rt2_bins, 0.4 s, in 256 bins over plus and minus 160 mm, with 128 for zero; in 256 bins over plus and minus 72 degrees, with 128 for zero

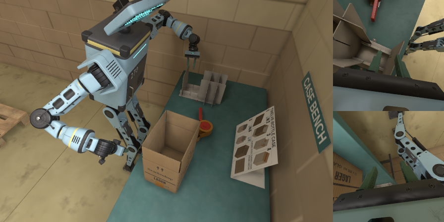R 140 -376 107, 6 58 -82, -100 9 0, 60. L 348 380 249, 10 -52 -85, -98 -19 0, 35. Base. Camera 554 -892 1070, -20 67 -72, 95 32 4

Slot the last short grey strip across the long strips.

0 128 128 128 128 128 128 116 107 134 128 127 128 112 175 128 128 128
